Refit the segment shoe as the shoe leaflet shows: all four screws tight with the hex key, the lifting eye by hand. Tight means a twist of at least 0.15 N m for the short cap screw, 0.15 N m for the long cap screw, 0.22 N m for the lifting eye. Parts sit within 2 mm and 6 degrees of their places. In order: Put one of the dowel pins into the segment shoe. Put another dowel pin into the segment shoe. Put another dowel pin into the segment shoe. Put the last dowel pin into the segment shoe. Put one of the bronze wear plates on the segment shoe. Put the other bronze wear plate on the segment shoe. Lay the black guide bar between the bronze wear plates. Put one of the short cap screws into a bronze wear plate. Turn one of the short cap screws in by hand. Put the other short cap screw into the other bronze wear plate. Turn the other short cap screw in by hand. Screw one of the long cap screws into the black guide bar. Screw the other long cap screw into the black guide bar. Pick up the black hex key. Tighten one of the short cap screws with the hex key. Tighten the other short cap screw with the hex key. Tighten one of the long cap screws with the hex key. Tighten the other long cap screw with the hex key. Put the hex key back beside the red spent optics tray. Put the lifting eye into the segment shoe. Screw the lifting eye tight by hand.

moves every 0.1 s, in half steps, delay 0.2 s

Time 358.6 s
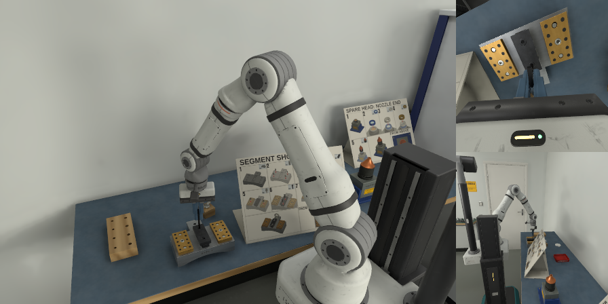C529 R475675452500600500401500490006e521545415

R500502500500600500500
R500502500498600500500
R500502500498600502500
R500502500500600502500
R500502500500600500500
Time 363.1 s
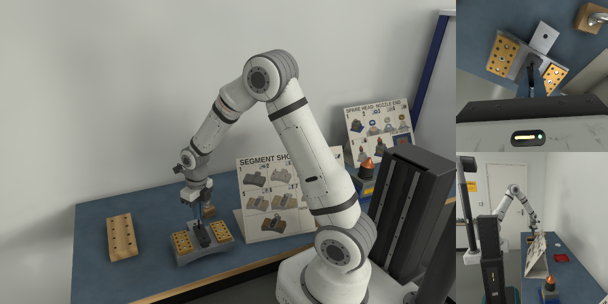C529 R475674452500600500548500588006e522544414

R500502500500466500500
R500506500
R500508500500498500500
hold
hold
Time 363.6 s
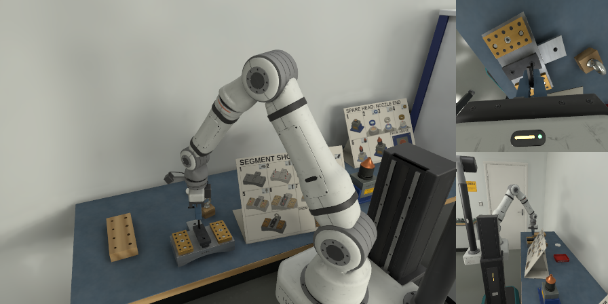C529 R475674452500600500495500600006e522544414

R500500500
hold
hold
R500502498
R500504498502498502517
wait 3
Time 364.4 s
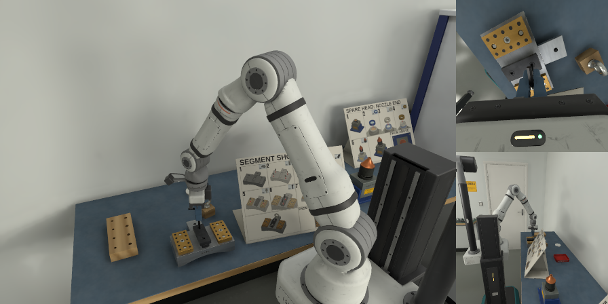C529 R475676452500600501495500600006e521545414

R500496500
R500482500
R500466500
R500450498
R500440496502500500500
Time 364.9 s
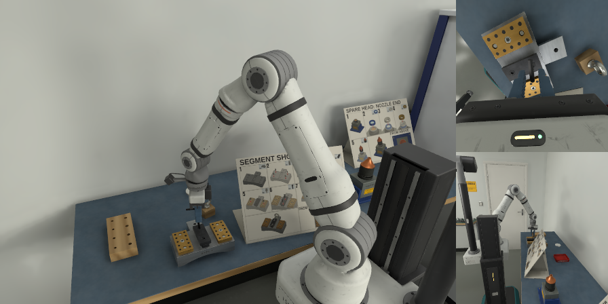C529 R475674451500600501494499600023e522544414

R496446492508500498500
R492458490512500498500
R491472486516500499500
R491480484518500499500
R491484484524500499500
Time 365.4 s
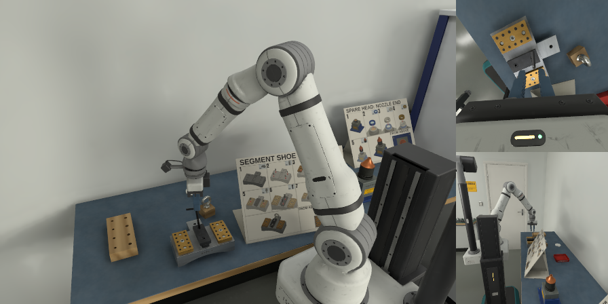C529 R474661450500600506494494600023e529538406

R488484488530500499500
R492488492534498499500
R496490500536498499500
R498494504536500499500
R500494504538500499500
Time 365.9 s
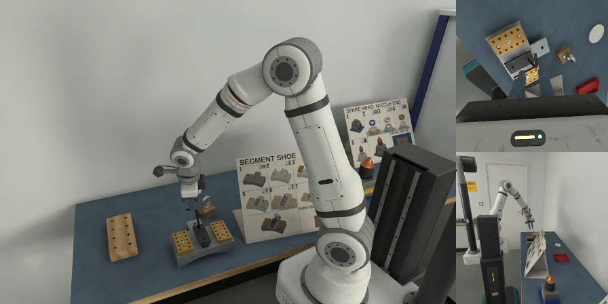C529 R472657447501595530493470595023e530536398

R500494504538500499500
R498494504538500499500
R498498502536498499500
R500502496534498501500
R502506490528498503500
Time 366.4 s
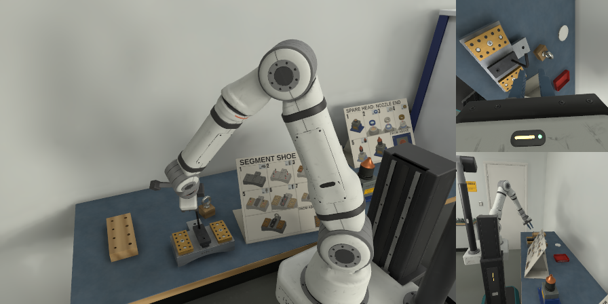C529 R472655447502581558492442581023e526536393

R500506490522498503500
R502508490518500501500
R502508490516500501500
R502510488518500503500
R502512488522498503500
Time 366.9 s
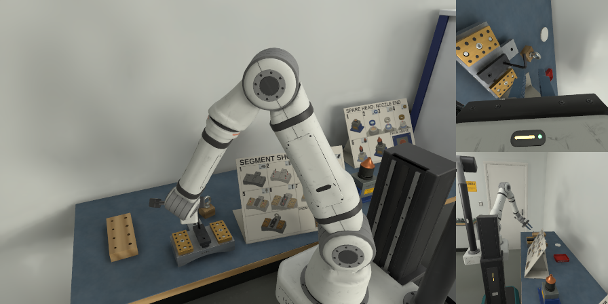C529 R472656446500563577492423563023e518540390

R498516490530498503500
R496518492534498503500
R494518492536498503500
R492516494538498503500
R492516496538498503500
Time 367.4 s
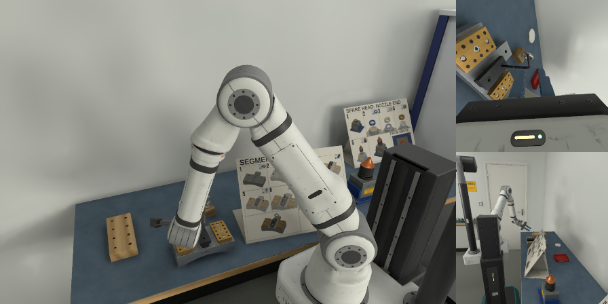C529 R472660443498542591493409541023e505548386

R492516496534498503500
R494514494530498503500
R498510496524498501500
R498508506518500501500
R497506516514500501500
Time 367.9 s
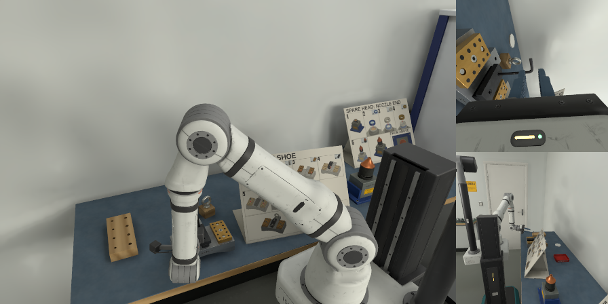C529 R470664441495510599495401510023e487566382

R497502524
R499500526
R501498516
R500500506
hold
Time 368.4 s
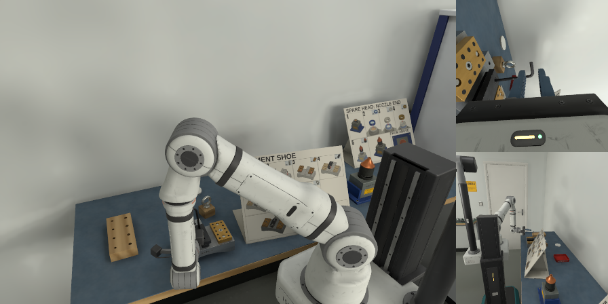C529 R469665446494500600495400500023e482572386

R500500500
R502500502502500500500
R500500512504502498500
R495500522504504494500
R497500528504504494500
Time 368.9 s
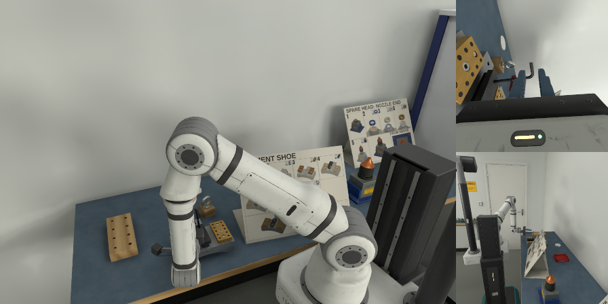C529 R469665446494500600495400500023e482573387

R499500528
R499498516
hold
R500500500
R500500500500500500478
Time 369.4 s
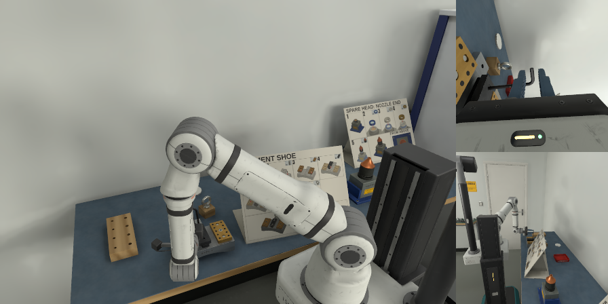C529 R468665452497497600492400497023e481574392

hold
hold
hold
hold
hold
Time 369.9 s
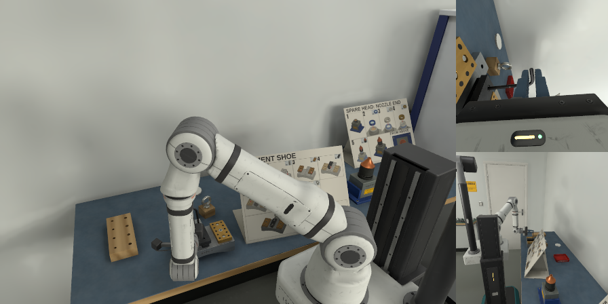C529 R468665453497497600492400497007e481574392

hold
R498490500
R498480500
R498470498
R500472500
R500474500
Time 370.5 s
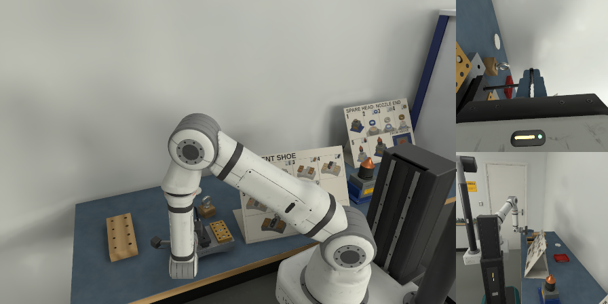C529 R468662452497497600492400497006e483572392

R500480500
hold
hold
hold
R499498514494500498500
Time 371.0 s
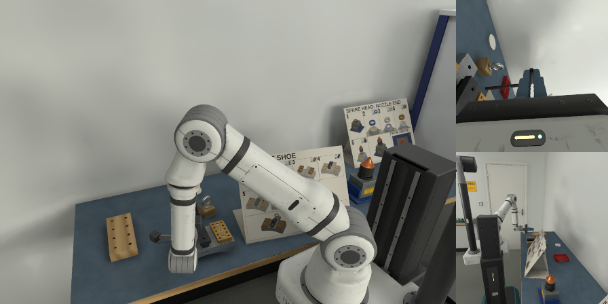C529 R468657452497497600492400497006e486567391

R499494530488502498500
R500492548482504495500
R498492562478506493500
R495490576472506491500
R495490586468508491500
